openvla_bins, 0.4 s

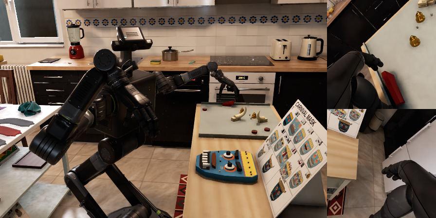R -70 56 901, 3 94 34, 82 17 -54, 96, tips 15 -12 123, 21 106 124, 4 106 125, -13 107 122, -28 104 102. L 415 -79 1875, 7 94 33, -96 -3 28, 88, tips 15 5 124, 24 -98 126, 6 -98 125, -10 -40 66, -21 -39 60. Base. Camera 651, -3 -94 -34

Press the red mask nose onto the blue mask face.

128 128 128 128 128 128 255 128 128 128 128 128 128 128 128 128 128 128 128 128 128 128 130 144 133 128 128 128 234 128 128 128 128 128 128 128 128 128 128 128 128 128 128 128 128 128 128
